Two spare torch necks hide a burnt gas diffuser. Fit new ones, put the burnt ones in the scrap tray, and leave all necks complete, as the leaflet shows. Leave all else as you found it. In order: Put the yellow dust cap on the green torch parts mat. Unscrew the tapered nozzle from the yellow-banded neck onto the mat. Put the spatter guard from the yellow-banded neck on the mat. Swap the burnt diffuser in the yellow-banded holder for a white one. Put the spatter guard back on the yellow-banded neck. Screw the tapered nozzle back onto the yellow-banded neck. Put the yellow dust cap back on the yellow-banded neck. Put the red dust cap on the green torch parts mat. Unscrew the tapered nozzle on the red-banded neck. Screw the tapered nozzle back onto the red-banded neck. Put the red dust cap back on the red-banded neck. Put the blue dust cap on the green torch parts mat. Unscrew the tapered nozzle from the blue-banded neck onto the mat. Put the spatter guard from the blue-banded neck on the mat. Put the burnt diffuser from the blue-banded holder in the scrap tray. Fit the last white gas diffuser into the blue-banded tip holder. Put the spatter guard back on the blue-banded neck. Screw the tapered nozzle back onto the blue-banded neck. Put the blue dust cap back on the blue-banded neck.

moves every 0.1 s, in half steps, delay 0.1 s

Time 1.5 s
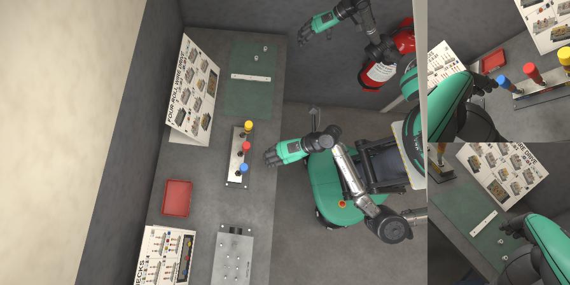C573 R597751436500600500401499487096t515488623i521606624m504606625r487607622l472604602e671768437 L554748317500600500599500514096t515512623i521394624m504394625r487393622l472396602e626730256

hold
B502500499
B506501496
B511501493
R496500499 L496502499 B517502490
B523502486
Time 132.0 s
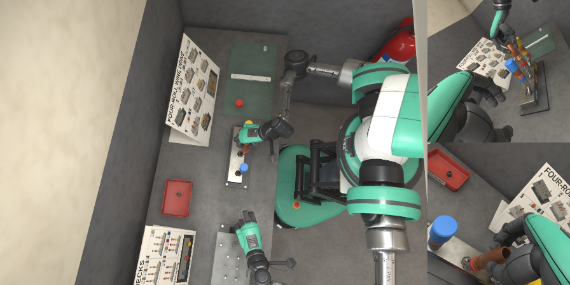C573 R524769331499600500401499514017t515530624i524561625m506564626r490541556l478541551e574747406 L524767257491591539521541411037t515479624i524427625m506427625r490459566l479460559e608713194

R500484500t503532486i497485495m499481491
R500484500
R500486500
R500490500i498485494
hold
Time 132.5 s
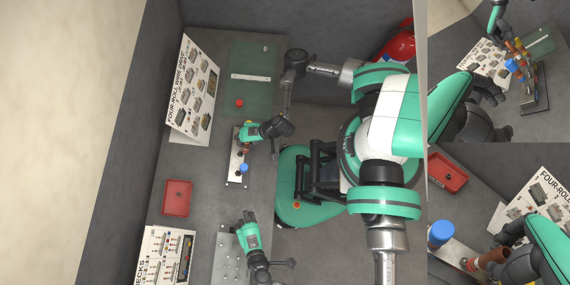C573 R524766331499600500401499514016t516531624i524561625m504564626r490543556l478542551e573744406 L524767257491591539521541411037t515479624i524427625m506427625r490459566l479460559e608713194

hold
hold
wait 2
R501502498
hold
Rt502531486m501480490
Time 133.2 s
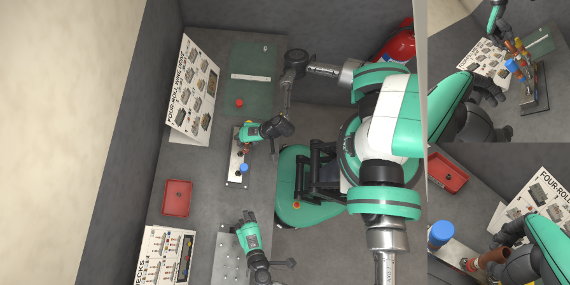C573 R524766331500600500401500514016t515531624i525560625m504564626r490543556l478542551e573744406 L524767257491591539521541411037t515479624i524427625m506427625r490459566l479460559e608713194

hold
hold
R502502501
R503506499499500502500
R503510497500500504500
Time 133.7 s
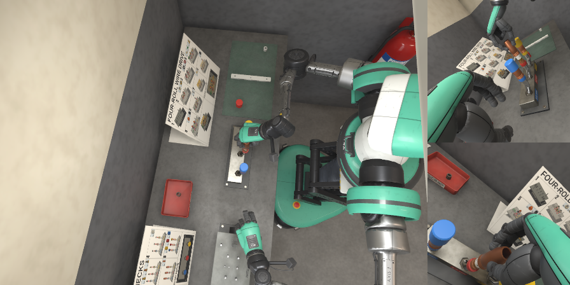C573 R525766331499600500401499514016t515531624i525560625m506564626r490543556l478542551e573745406 L524767257491591539521541411037t515479624i524427625m506427625r490459566l479460559e608713194

R503510499
R503510499501500503500
R502512501
R500512500
R500510500
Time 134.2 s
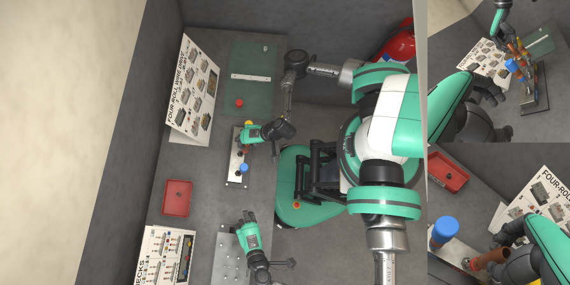C573 R525770331497600501401497514016t515531624i525560625m506564626r490543556l478542551e574746406 L524767257491591539521541411037t515479624i524427625m506427625r490459566l479460559e608713194

R500508500
R500506500
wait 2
R500500500
hold
Rt503536484i496483493m499478489
